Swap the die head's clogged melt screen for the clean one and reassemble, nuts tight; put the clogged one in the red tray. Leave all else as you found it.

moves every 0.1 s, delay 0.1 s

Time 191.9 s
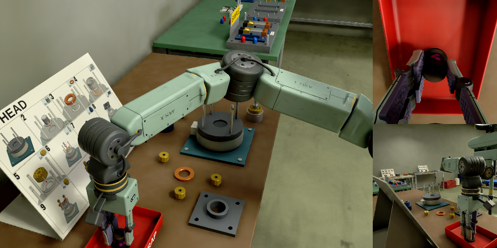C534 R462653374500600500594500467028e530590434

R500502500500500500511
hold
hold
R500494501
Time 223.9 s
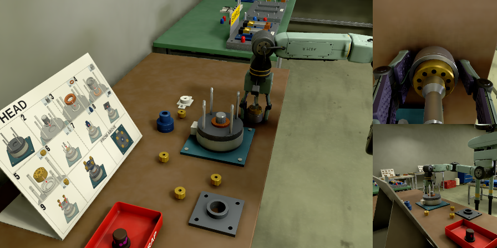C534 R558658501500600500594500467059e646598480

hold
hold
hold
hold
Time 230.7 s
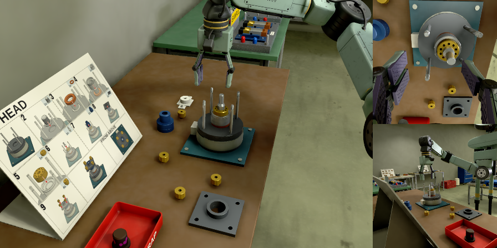C534 R516610472500600500594500467076e606572480

R455509522
R456515521
R458521520
R461528519
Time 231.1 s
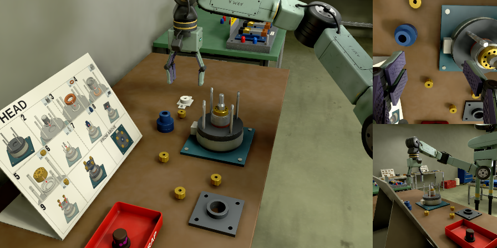C534 R495616483501600499594499467077e582577477

R465535516
R473542513
R482545509
R491536505
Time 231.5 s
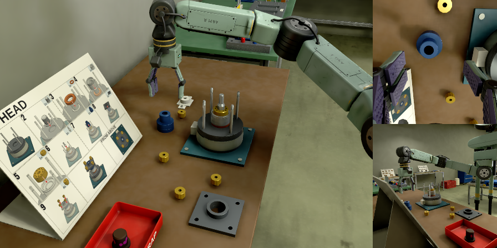C534 R484631488501600499594499467077e573583476

R497526502
R500513500
hold
R500501500
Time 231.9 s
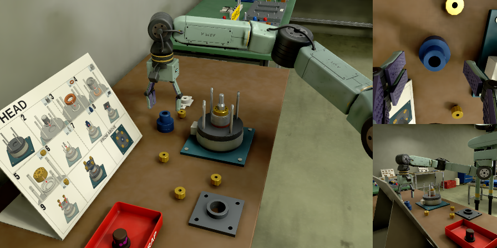C534 R483640489500600500594500467077e572589477

hold
hold
hold
R500505499500500500489
R500513498
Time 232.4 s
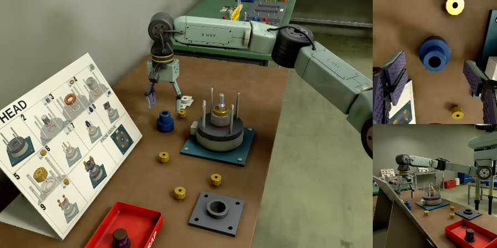C534 R483640489500600500594500467077e572589477

R500523498
R500528499
R500527499
R500522500
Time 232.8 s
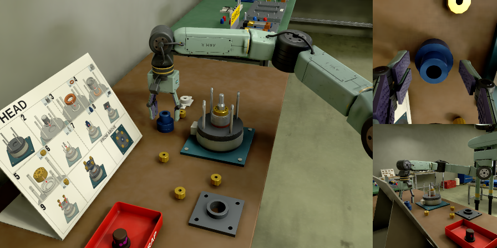C534 R483652488500600500594500467066e573595478

R500515500
R500509500
R500504500
hold
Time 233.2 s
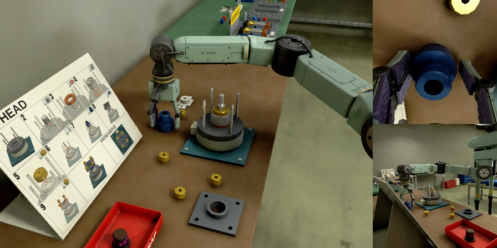C534 R483656488500600500594500467066e573597479

hold
hold
R500500500500500500478
hold
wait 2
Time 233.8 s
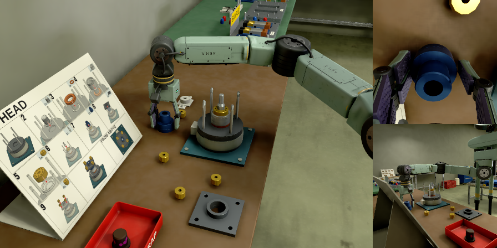C534 R483656488500600500594500467059e573597479

hold
hold
hold
hold
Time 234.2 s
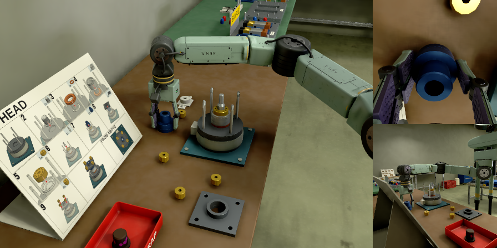C534 R483656488500600500594500467055e573597479

R500498500
R500493500
R500485500
R500478500
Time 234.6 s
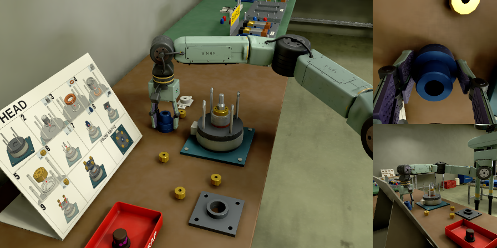C534 R483656488500600500594500467055e573597479

R501475500
R501478500
R500484500
hold
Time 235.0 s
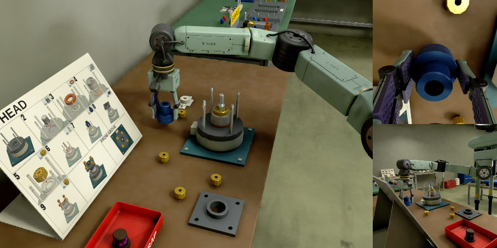C534 R483647488500600500594500467055e573592478

hold
hold
R500488500
R501476499
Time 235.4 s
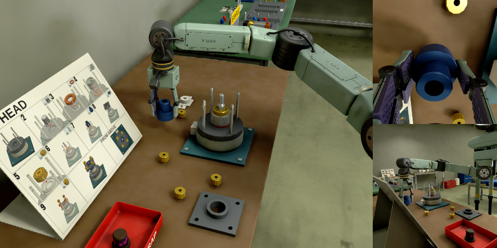C534 R483645488500600500594500467055e572591478

R506463497
R512454495
R520453492
R527455488
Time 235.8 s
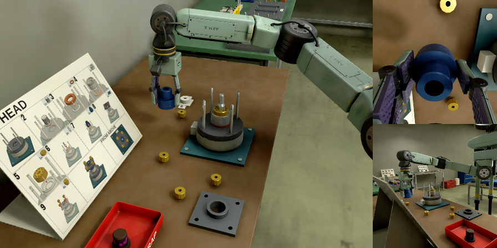C534 R486629486499600500594501467055e577582477

R533462485
R537467483
R541473481
R544478479
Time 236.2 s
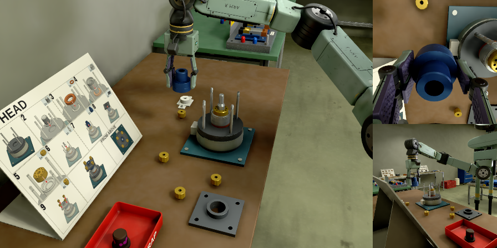C534 R499615480499600501595501467055e587576478

R546484478e541488503
R546489478e541491502
R537495483e533496501
R526500488e523500501
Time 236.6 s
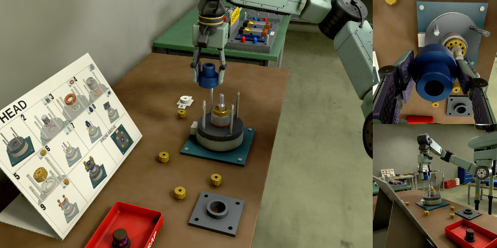C534 R518608471499600501595501467055e605570479

R514507494e512503502
R505511498e504506503
R500508500e501504502
Re500501500
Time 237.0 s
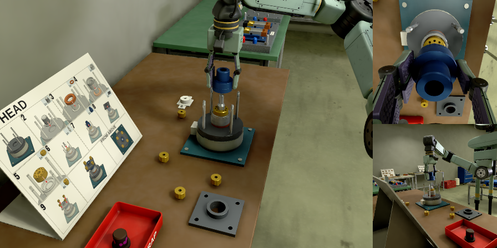C534 R525610467500600500594500467055e612572480

R500498500
hold
R500499500
R501504501
